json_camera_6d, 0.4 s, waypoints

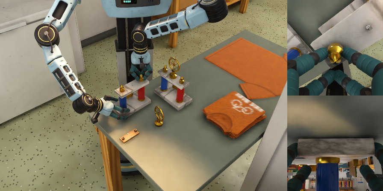R -113 59 1354, 60 12 79, -64 -51 57, 92, tips 19 -53 131, 19 55 131, -19 45 132, -19 -44 132. L -13 -94 1338, 0 74 67, -100 5 -5, 15, tips 19 16 130, 19 -15 130, -19 -5 130, -19 4 130. Base. Camera 985, 0 -74 -67
{"right": {"position": [-0.113, 0.059, 1.354], "rotation": [-0.471, 0.850, 0.235, -0.644, -0.514, 0.567], "gripper": 0.092, "thumb": [0.019, -0.053, 0.131], "index": [0.019, 0.055, 0.131], "middle": [-0.019, 0.045, 0.132], "ring": [-0.019, -0.044, 0.132]}, "left": {"position": [-0.013, -0.094, 1.338], "rotation": [0.076, 0.672, -0.737, -0.997, 0.053, -0.055], "gripper": 0.015, "thumb": [0.019, 0.016, 0.130], "index": [0.019, -0.015, 0.130], "middle": [-0.019, -0.005, 0.130], "ring": [-0.019, 0.004, 0.130]}, "base": [0.000, 0.000, 0.000]}

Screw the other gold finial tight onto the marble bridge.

{"right": {"position": [-0.112, 0.059, 1.354], "rotation": [-0.471, 0.850, 0.235, -0.644, -0.514, 0.567], "gripper": 0.075, "thumb": [0.019, -0.033, 0.131], "index": [0.019, 0.024, 0.131], "middle": [-0.019, 0.025, 0.131], "ring": [-0.019, -0.025, 0.131]}, "left": {"position": [-0.005, -0.095, 1.336], "rotation": [-0.293, 0.643, -0.707, -0.956, -0.194, 0.219], "gripper": 0.000, "thumb": [0.019, -0.004, 0.122], "index": [0.019, 0.012, 0.115], "middle": [-0.019, 0.021, 0.112], "ring": [-0.019, -0.023, 0.112]}, "base": [0.000, 0.000, 0.000]}
